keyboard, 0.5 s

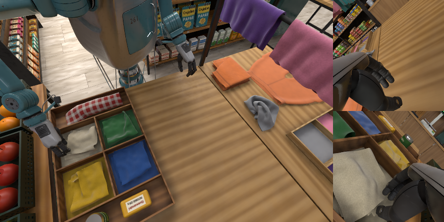R -385 605 202, 4 100 -5, 54 -7 -84, 23, tips 15 28 124, 21 66 125, 4 66 125. L 115 528 569, 7 100 -7, -70 9 71, 31, tips 15 -24 124, 21 -70 125, 4 -70 125. Base. Camera 1379, 3 85 53, 100 -4 0

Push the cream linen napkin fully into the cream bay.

R> d1 s3 i1 e4 j1 z24 thumb 0 -13 0 index 0 12 0 middle 0 12 0 L> x1
